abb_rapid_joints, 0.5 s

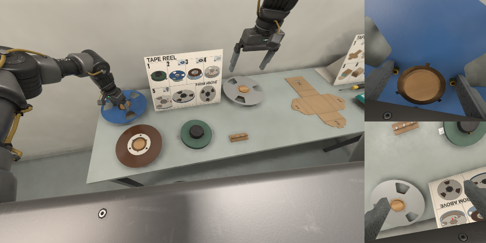R joints 126 36 -114 100 -83 28 150, 523 -297 343, 0 0 -100, 0 100 0, 110. L joints 91 23 -123 64 -60 15 104, 629 300 51, 0 0 -100, 51 86 0, 90. Torso joints 785. Base. Head -6 58. Camera 120 -7 646, 53 -6 -85, -11 -99 0
T_ROB_R: MoveAbsJ [126.0,35.6,-114.4,99.7,-83.3,27.9,149.5], vmax, fine, tool0;
T_ROB_R: g_MoveTo 110.0;
T_ROB_L: MoveAbsJ [91.0,23.0,-123.5,63.7,-60.0,14.8,103.9], vmax, fine, tool0;
T_ROB_L: g_MoveTo 89.9;
Set_torso [784.6];
Set_base [0.0,0.0,0.0];
Set_head [-6.1,58.0];

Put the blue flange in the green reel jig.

T_ROB_R: MoveAbsJ [126.0,35.6,-114.4,99.8,-83.3,27.8,149.6], vmax, fine, tool0;
T_ROB_L: MoveAbsJ [94.6,26.4,-121.5,71.1,-63.0,13.1,106.2], vmax, fine, tool0;
T_ROB_L: g_MoveTo 79.8;
Set_base [0.2,0.0,0.0];
